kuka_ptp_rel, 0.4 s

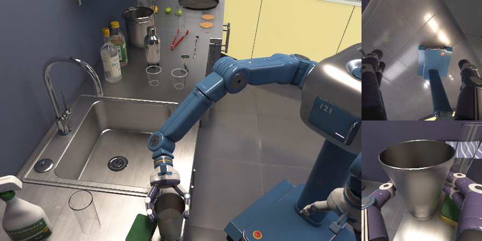R joints 109 8 58 90 -62 -38, 776 -103 86, 48 84 -26, 87 -49 0, 73, tips 0 -49 146, 12 42 147, -12 41 147. L joints 158 0 92 0 -65 90, 546 225 204, 0 0 -100, 0 -100 0, 126, tips 0 75 145, 12 -74 147, -12 -74 147. Torso joints 709. Camera 1025 277 837, -46 -60 -65, -80 60 0

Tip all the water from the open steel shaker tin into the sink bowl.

R: PTP_REL {A1 0.01, A2 0.02, A3 0.11, A4 0.04, A5 -0.02, A6 -0.10}
R: GRIP(55.3)
R: SET_thumb({thumb_x 0.0, thumb_y 31.4, thumb_z -4.2})
R: SET_index({index_x 0.0, index_y -10.1, index_z -3.1})
R: SET_middle({middle_x 0.0, middle_y -10.4, middle_z -3.1})
L: PTP_REL {A1 -0.01, A2 -0.08, A3 -0.03, A4 0.06, A5 -0.03, A6 0.01}
